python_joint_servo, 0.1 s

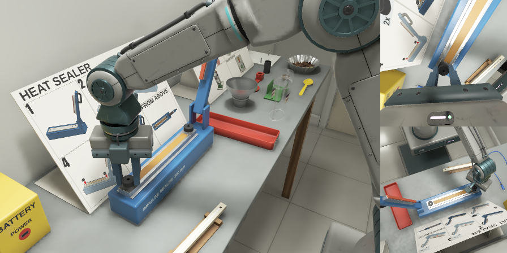R joints -8 24 6 97 -3 59 72, 561 104 98, 1 0 -100, -85 -53 -1, 25. Torso joints 405. Camera 204 444 544, 43 -71 -55, -85 -52 0
arm.servo_j([-0.131, 0.419, 0.100, 1.687, -0.054, 1.030, 1.262])
arm.gripper.move(0.025)
torso.move(0.405)

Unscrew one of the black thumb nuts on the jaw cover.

arm.servo_j([-0.051, 0.427, 0.207, 1.682, -0.098, 1.046, 0.768])
arm.gripper.move(0.016)
